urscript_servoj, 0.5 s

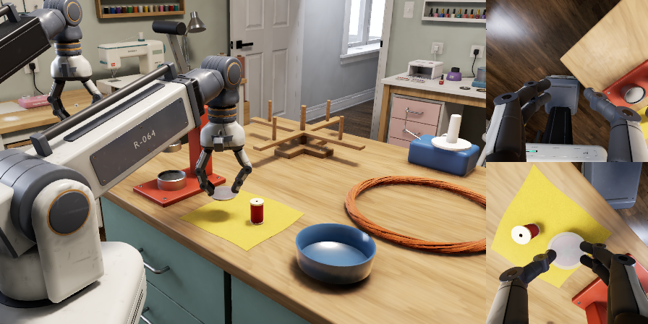R joints 37 105 4 -2 -107 -127, 365 -419 950, -5 0 -100, 2 100 0, 35, tips 0 -25 145, 12 27 147, -12 28 146. L joints -23 111 186 0 -111 113, 573 -49 1057, 0 0 -100, 0 -100 0, 50, tips 0 35 146, 12 -33 147, -12 -33 147. Torso joints 578. Camera -485 -453 1346, 93 -1 -37, -1 -100 0
servoj([0.6508, 1.8272, 0.004, -0.0323, -1.8658, -2.2094]) # right
rq_move(184) # right
set_thumb([0.000, -0.025, 0.145]) # right
set_index([0.012, 0.027, 0.147]) # right
set_middle([-0.012, 0.028, 0.146]) # right
servoj([-0.3957, 1.9332, 0.186, -0.0004, -1.9344, 1.9667]) # left
rq_move(154) # left
set_thumb([0.000, 0.035, 0.146]) # left
set_index([0.012, -0.033, 0.147]) # left
set_middle([-0.012, -0.033, 0.147]) # left
set_torso([0.578])

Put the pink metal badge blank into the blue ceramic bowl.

servoj([0.9160, 1.9072, 0.014, -0.0090, -1.9136, -2.4289]) # right
rq_move(213) # right
set_thumb([0.000, -0.009, 0.140]) # right
set_index([0.012, 0.013, 0.143]) # right
set_middle([-0.012, 0.017, 0.143]) # right
rq_move(153) # left
set_index([0.012, -0.033, 0.146]) # left
set_middle([-0.012, -0.033, 0.146]) # left
